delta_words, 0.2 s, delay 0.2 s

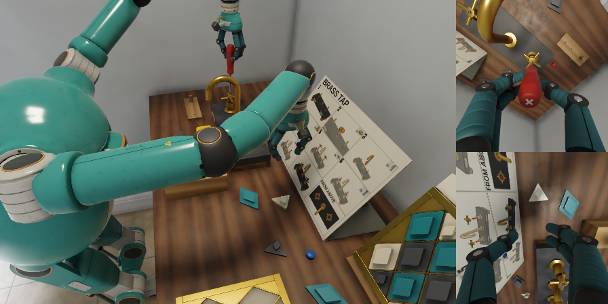R 160 542 628, 0 100 0, -97 0 -22, 44, tips 0 -31 146, 12 30 147, -12 30 147. L 0 404 988, -1 100 0, -74 0 67, 17, tips 0 18 145, 12 -18 146, -12 -16 146. Base. Camera 692, -1 65 76, 100 2 0

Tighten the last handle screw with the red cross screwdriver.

R right 0 close 1t500500500i500500500m500500500 L left 1 away 2 tipaway 0 close 15t500475488i500524489m500518493 B500500500
